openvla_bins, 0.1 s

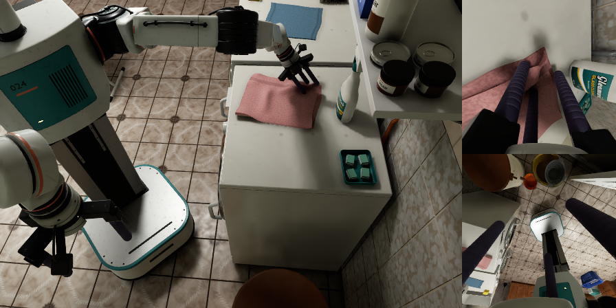R -260 158 614, 5 58 81, -44 74 -50, 116. L 306 -269 1289, 63 59 51, 70 -15 -69, 50. Camera 1789, -5 -58 -81

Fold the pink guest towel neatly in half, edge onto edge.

128 128 128 128 128 128 255 127 128 126 137 130 126 110
